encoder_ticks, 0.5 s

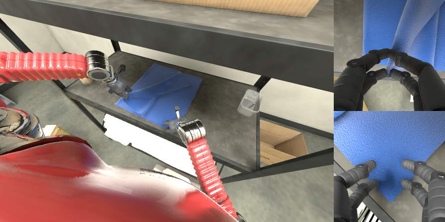R joints 5 -4 -47 114 -3 -82 94, 380 125 893, 45 42 -79, 68 -73 0, 40, tips 18 -28 147, 18 28 147, -18 27 147, -18 -27 147. L joints 62 89 -78 134 -123 71 -40, 389 416 988, 35 13 -93, 0 -99 -14, 0, tips 18 4 146, 18 -5 148, -18 -9 144, -18 8 144. Torso joints 522. Head 25 54. Camera 85 30 1436, 53 24 -81, 42 -91 0
2108,1997,1512,3348,2018,1111,3112,40,18,-28,147,18,28,147,-18,27,147,-18,-27,147,2759,3056,1166,3569,648,2854,1596,0,18,4,146,18,-5,148,-18,-9,144,-18,8,144,522,2328,2667

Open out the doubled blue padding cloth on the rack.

2105,2000,1512,3343,2017,1120,3112,29,18,-22,147,18,23,147,-18,23,147,-18,-23,147,2759,3056,1166,3569,648,2854,1596,0,18,-28,124,18,40,110,-18,27,120,-18,-28,118,522,2328,2667
